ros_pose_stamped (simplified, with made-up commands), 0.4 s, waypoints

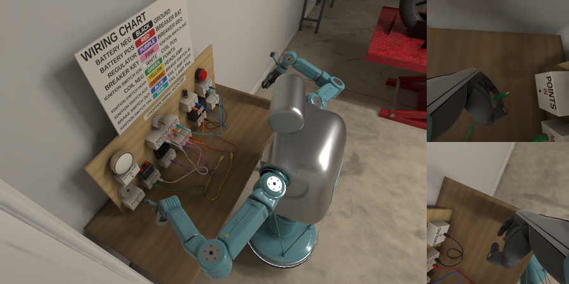R 392 -457 967, 44 80 -41, 9 -49 -87, 10, tips 17 29 107, 18 65 108, 7 43 74. L 524 433 868, 68 -45 -58, 19 -65 73, 2, tips 18 -34 106, 18 -58 107, 7 -45 64. Base. Camera 15 678 1927, 35 -52 -78, -87 -49 -6
right_pose: {position: {x: 0.3925, y: -0.4574, z: 0.9670}, orientation: {x: -0.836, y: 0.078, z: -0.218, w: 0.498}}
right_gripper: {position: 0.0101}
right_thumb: {thumb_x: 0.0175, thumb_y: 0.0291, thumb_z: 0.1065}
right_index: {index_x: 0.0177, index_y: 0.0651, index_z: 0.1077}
right_middle: {middle_x: 0.0066, middle_y: 0.0432, middle_z: 0.0743}
left_pose: {position: {x: 0.5239, y: 0.4326, z: 0.8684}, orientation: {x: 0.857, y: 0.233, z: 0.302, w: 0.347}}
left_gripper: {position: 0.0020}
left_thumb: {thumb_x: 0.0180, thumb_y: -0.0341, thumb_z: 0.1062}
left_index: {index_x: 0.0184, index_y: -0.0576, index_z: 0.1075}
left_middle: {middle_x: 0.0065, middle_y: -0.0446, middle_z: 0.0637}
base: {forward: 0.0000, left: 0.0000, turn_left: 0.000}

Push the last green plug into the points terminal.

right_pose: {position: {x: 0.3925, y: -0.4575, z: 0.9669}, orientation: {x: -0.836, y: 0.078, z: -0.218, w: 0.497}}
right_gripper: {position: 0.0103}
right_thumb: {thumb_x: 0.0181, thumb_y: 0.0286, thumb_z: 0.1061}
right_index: {index_x: 0.0174, index_y: 0.0655, index_z: 0.1076}
right_middle: {middle_x: 0.0066, middle_y: 0.0433, middle_z: 0.0737}
left_pose: {position: {x: 0.5573, y: 0.4363, z: 0.8550}, orientation: {x: 0.853, y: 0.142, z: 0.267, w: 0.426}}
left_gripper: {position: 0.0000}
left_thumb: {thumb_x: 0.0191, thumb_y: -0.0397, thumb_z: 0.1037}
left_index: {index_x: 0.0197, index_y: -0.0520, index_z: 0.1044}
left_middle: {middle_x: 0.0065, middle_y: -0.0446, middle_z: 0.0631}
